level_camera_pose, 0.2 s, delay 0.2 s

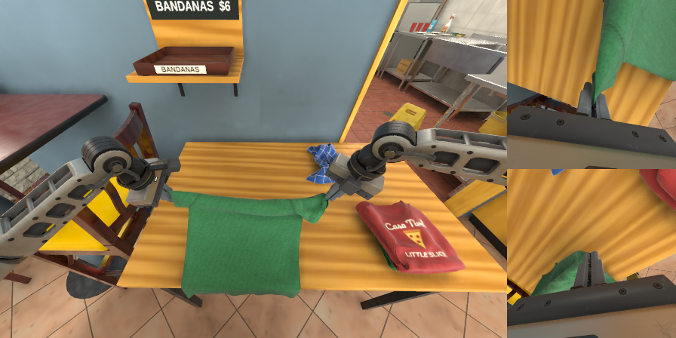R 219 388 284, -18 98 13, 82 22 -53, 2. L -238 405 290, 15 96 25, 2 25 -97, 4. Base. Head 0 45. Camera 550, 0 71 71, 100 0 0
R555597321482598513582522447002 L440601322515596525502525403004 B500500500 E500500

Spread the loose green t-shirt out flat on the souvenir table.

R555597322482597514582523447004 L440601323514596526502526403006
